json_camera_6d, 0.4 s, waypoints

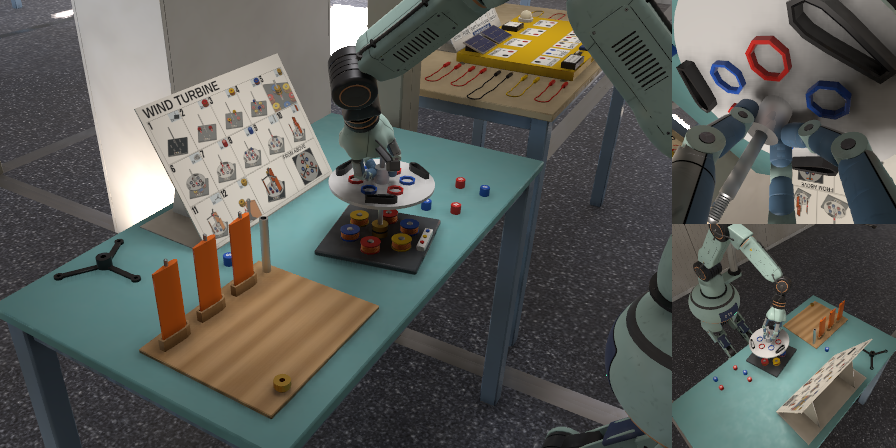R 70 -100 1277, 18 50 85, -98 10 15, 16, tips 0 -31 155, 3 4 144, -11 3 148. Base. Camera 713, 0 -86 -50
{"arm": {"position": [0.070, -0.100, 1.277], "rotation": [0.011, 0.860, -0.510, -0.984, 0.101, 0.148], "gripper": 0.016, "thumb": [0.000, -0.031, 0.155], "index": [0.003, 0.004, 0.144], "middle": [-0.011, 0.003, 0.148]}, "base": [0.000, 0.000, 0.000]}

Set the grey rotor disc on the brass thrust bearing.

{"arm": {"position": [0.072, -0.092, 1.285], "rotation": [0.013, 0.862, -0.507, -0.984, 0.101, 0.145], "gripper": 0.001, "thumb": [0.000, -0.015, 0.152], "index": [0.004, 0.002, 0.144], "middle": [-0.007, -0.013, 0.142]}, "base": [0.000, 0.000, 0.000]}
